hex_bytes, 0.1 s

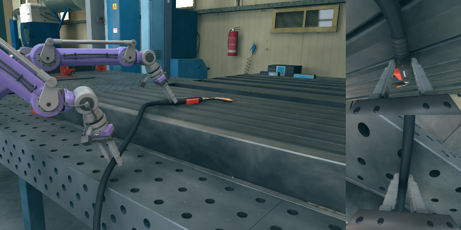R -185 375 928, 29 92 28, -93 19 32, 19. L 1 253 1417, 50 83 24, -43 0 90, 39. Camera 420, 0 23 97, 100 -1 0

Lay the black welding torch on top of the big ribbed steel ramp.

7CC7887D27F27EE80BFDD7F98047F5800800800FFF
